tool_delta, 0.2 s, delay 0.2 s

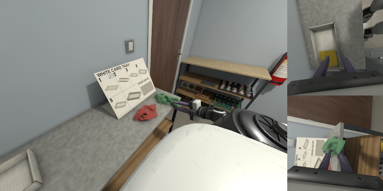R 227 464 533, -58 34 74, 21 94 -27, 32. L -481 322 -37, -10 98 16, 76 18 -62, 50. Base. Head -52 36. Camera 1375, 0 58 81, 100 0 0

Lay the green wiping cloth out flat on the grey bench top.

R507501502500503501490 L500500500500500500500 E501500
